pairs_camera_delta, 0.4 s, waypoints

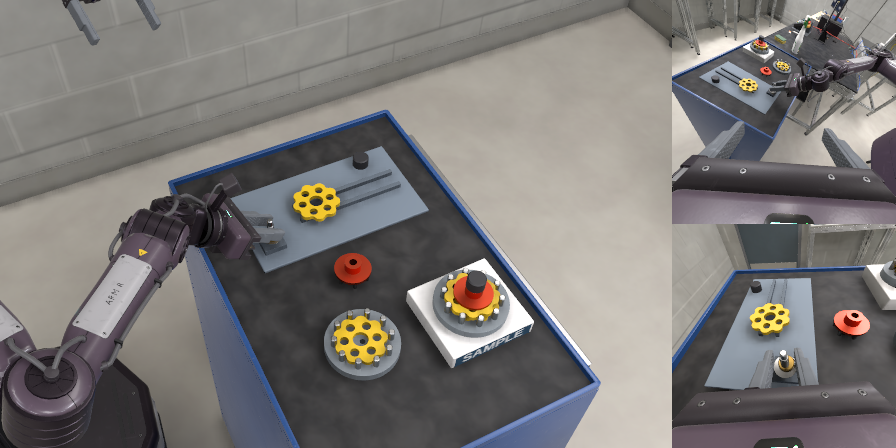R -110 6 1297, 66 3 75, 57 64 -52, 28. L -353 -325 1283, 49 87 -1, -67 37 -65, 110. Base. Camera 1055, 1 -64 -77

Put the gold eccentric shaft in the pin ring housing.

R: position x=+0 y=+0 z=-1 rotation rx=+0.0 ry=+0.2 rz=-0.2 grip=-28 | L: position x=+0 y=+0 z=+0 rotation rx=+0.1 ry=+0.1 rz=-0.1 | base forward=+0 left=+0 turn_left=+0.0
